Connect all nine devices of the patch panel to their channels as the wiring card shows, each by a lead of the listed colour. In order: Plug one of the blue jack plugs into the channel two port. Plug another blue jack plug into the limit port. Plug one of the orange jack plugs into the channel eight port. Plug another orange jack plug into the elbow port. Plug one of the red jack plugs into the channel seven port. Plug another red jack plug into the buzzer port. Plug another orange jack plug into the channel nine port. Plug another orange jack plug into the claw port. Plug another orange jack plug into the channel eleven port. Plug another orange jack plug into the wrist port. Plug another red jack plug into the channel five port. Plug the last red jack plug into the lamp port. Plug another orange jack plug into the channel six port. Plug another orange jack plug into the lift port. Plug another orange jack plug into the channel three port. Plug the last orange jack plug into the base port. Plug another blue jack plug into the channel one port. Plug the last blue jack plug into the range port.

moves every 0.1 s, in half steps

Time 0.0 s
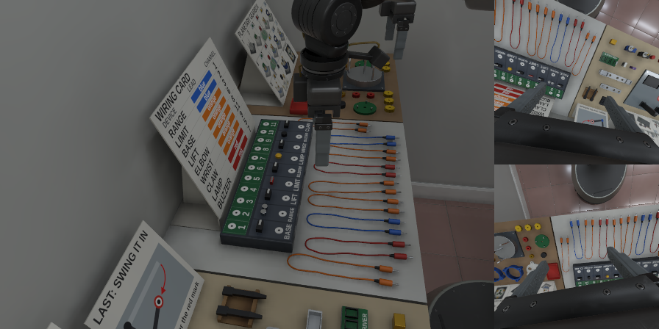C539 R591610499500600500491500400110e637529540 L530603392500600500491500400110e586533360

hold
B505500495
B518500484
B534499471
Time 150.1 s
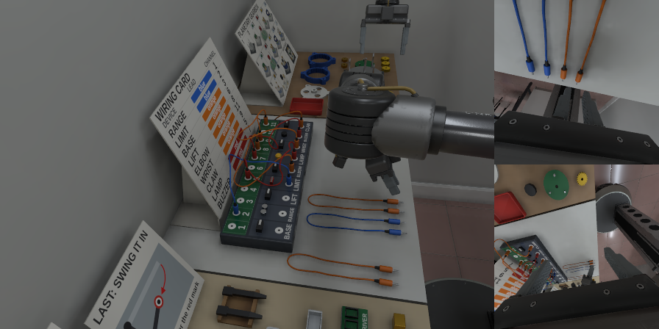C539 R593627527491591459597500478100e660565571 L584673434549587489521500598022e543588384

L499528502494502471500
L497528500494500471500
L500526500495500477500
L498524499496502482500
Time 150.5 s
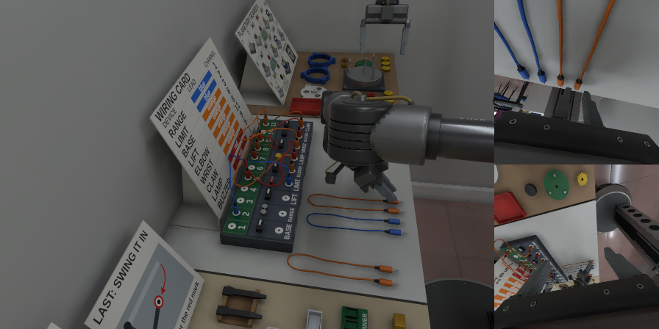C539 R593627527491591459597500478100e660565571 L584679434565575486522500598022e545595388

L500524497497502490500
L500524500
L500516500
L501506498500500500500
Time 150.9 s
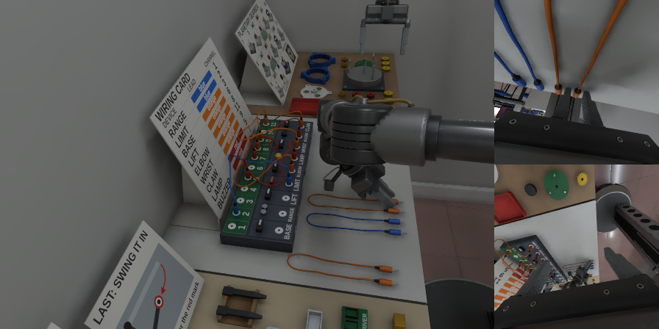C539 R593627527491591459597500478100e660565571 L583683434567573484523500597022e547598391

hold
L500500500500500500478
hold
hold
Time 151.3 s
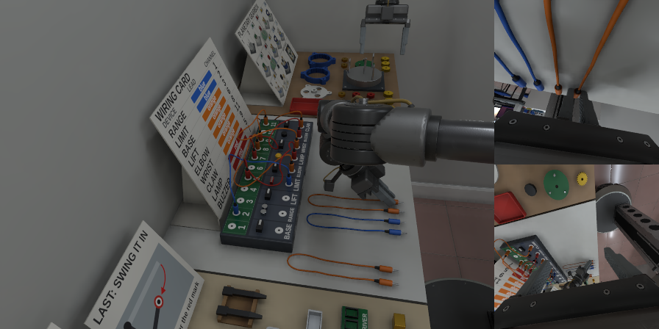C539 R593627527491591459597500478100e660565571 L583683434567573484523500597012e547598391

hold
L500496500502500501500
L498478499503502507500
L493456500504504515500
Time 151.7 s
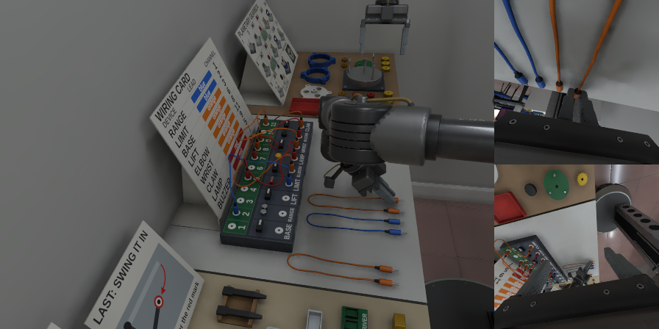C539 R593627527491591459597500478100e660565571 L583680434564575485524500597011e546597390

L482438504505508523500
L470428511508510527500
L455424519510512531500e505408506
L440428526510512534500e512404514
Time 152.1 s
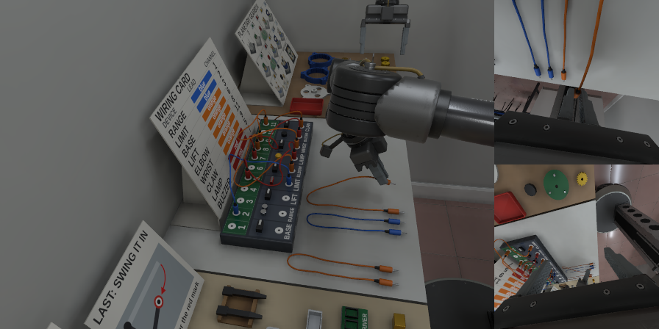C539 R593627527491591459597500478100e660565571 L575665437545588486531500595011e545581389

L433434529510512534500e515410510
L430440529513512534500
L430450529513512534500
L429460531515512535500
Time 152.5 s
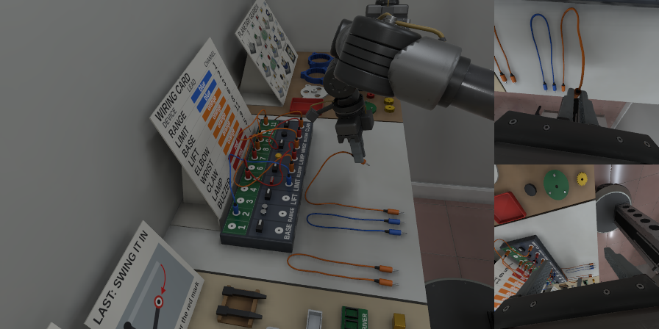C539 R593627527491591459597500478100e660565571 L561653443521597491539500592011e548565391

L432472530516512533500
L432478530516512533500
L429484531516512533500
L429488531518512533500
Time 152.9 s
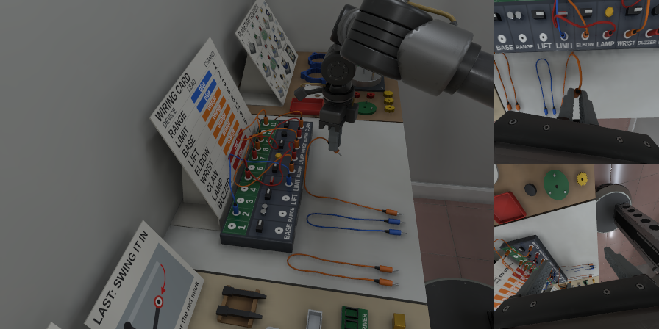C539 R593627527491591459597500478100e660565571 L546649450497600501547500588012e551558392

L431490532520512531500
L431492532520512531500
L431496532520512531500
L431498532521512532500e494500488
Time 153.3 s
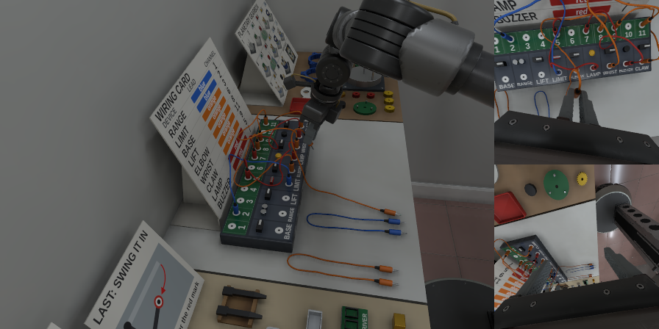C539 R593627527491591459597500478100e660565571 L531647457476596516555500584011e550557390

L432500533522512531500
L434500531522510531500
L434502531524510529500
L432500533524512529500
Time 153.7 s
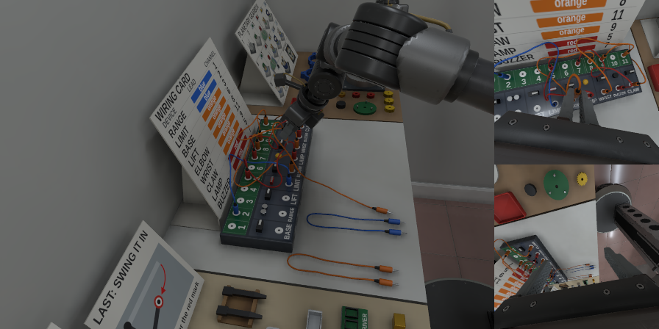C539 R593627527491591459597500478100e660565571 L517647464458585533561500579011e548559387

L438500532522512528500
L444500527521510525500
L458500522519508518500
L471500514514506512500
